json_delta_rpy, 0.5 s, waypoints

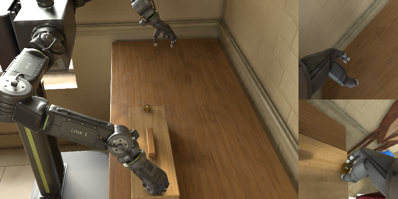R 406 -602 111, 0 0 -100, 89 -45 0, 20, tips 9 17 104, 16 62 105, 6 37 58, -9 34 53, -18 34 48. L 510 112 193, 0 0 -100, -99 12 0, 60, tips 12 -3 104, 20 -75 106, 6 -76 105, -8 -34 55, -18 -33 50. Base. Camera 349 -1167 893, 6 78 -62, 100 -7 0

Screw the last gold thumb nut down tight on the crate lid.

{"right": {"position": {"x": -0.2, "y": -0.1, "z": -0.1}, "grip": 0.00, "thumb": {"thumb_x": -3.9, "thumb_y": 19.3, "thumb_z": -1.0}, "index": {"index_x": 5.5, "index_y": -19.1, "index_z": -3.1}, "middle": {"middle_x": 0.0, "middle_y": 0.0, "middle_z": 0.1}, "ring": {"ring_x": -0.1, "ring_y": 0.0, "ring_z": -0.9}, "little": {"little_x": 0.2, "little_y": 0.0, "little_z": 0.1}}, "left": {"position": {"x": -0.1, "y": 0.0, "z": 0.1}, "rotation": {"roll": -0.1, "pitch": 0.0, "yaw": 0.0}, "index": {"index_x": 0.0, "index_y": -0.2, "index_z": 0.0}, "middle": {"middle_x": 0.0, "middle_y": -0.2, "middle_z": 0.0}, "ring": {"ring_x": 0.0, "ring_y": 0.0, "ring_z": 0.1}, "little": {"little_x": 0.2, "little_y": 0.0, "little_z": 0.0}}, "base": {"forward": -0.1, "left": 0.1, "turn_left": 0.0}}
